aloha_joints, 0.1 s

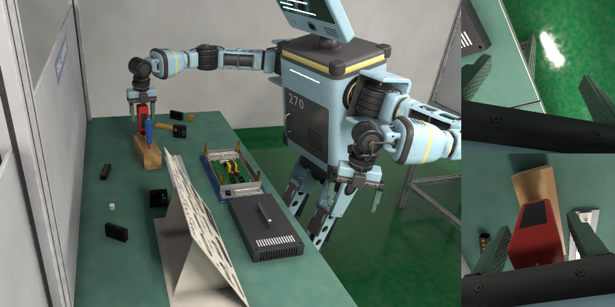R joints 101 38 -90 51 90 -89 -72, 606 -389 172, -1 -1 -100, -100 7 1, 70. L joints 109 102 -96 133 89 -91 79, 262 451 184, 1 1 -100, -74 68 0, 110. Torso joints 500. Base. Camera 1036 1076 806, -45 -76 -46, -88 48 6
[1.899, 1.773, -1.678, 2.322, 1.549, -1.593, 1.376, 1.00, 1.759, 0.655, -1.576, 0.893, 1.563, -1.558, -1.263, 0.63, 0.500, 0.000, 0.000, 0.000]

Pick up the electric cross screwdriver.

[1.899, 1.773, -1.678, 2.322, 1.549, -1.593, 1.376, 1.00, 1.759, 0.655, -1.576, 0.894, 1.563, -1.559, -1.262, 0.27, 0.500, 0.000, 0.000, 0.000]
